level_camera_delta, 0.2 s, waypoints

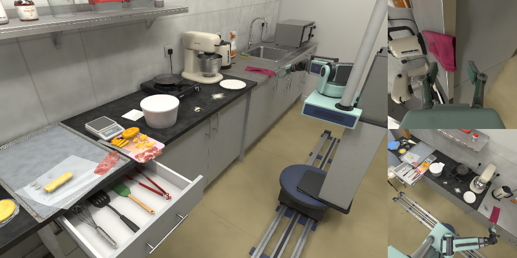R 713 682 1980, -72 50 48, 42 87 -28, 65. Base. Camera 834, 0 53 85, 100 0 0

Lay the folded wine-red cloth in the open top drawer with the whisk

R499501501501499502500
